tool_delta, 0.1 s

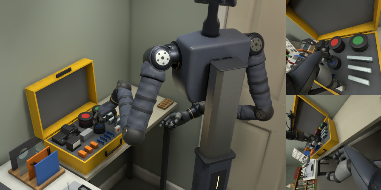R 149 1175 1602, -61 9 -79, -67 47 57, 35, tips 15 12 124, 15 81 125, 7 44 74, -10 41 66, -21 39 59. L -148 1164 1605, 11 99 1, 99 -11 7, 69, tips 15 -5 125, 24 -89 125, 7 -89 125, -10 -41 66, -21 -39 60. Base. Camera 1290, 1 53 85, 100 -3 0

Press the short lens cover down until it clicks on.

R500500500t500500500i500500500m500500500r500500500l500500500 L500501498499500500501t500500500i500500500m500499500r500500500l500500500 B500500500
